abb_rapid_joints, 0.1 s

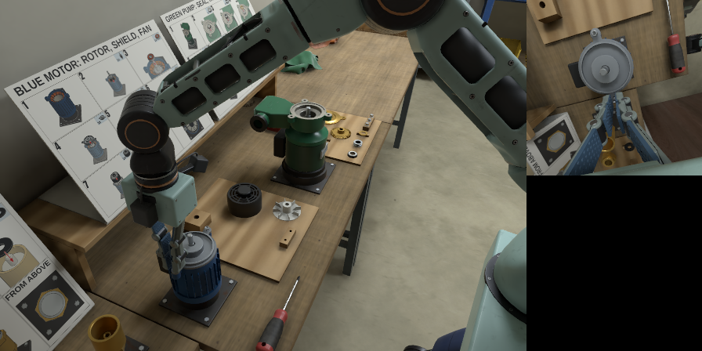R joints -1 46 31 84 -26 57 -59, 565 205 158, 1 0 -100, -99 -12 -1, 7. Torso joints 381. Camera 167 527 719, 43 -67 -61, -84 -54 -1
MoveAbsJ [-1.3,45.6,30.6,83.6,-25.6,57.4,-59.0], vmax, fine, tool0;
g_MoveTo 7.3;
Set_torso [380.9];

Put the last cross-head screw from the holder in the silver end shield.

MoveAbsJ [-1.4,46.0,30.3,83.8,-25.9,56.7,-58.9], vmax, fine, tool0;
g_MoveTo 0.4;
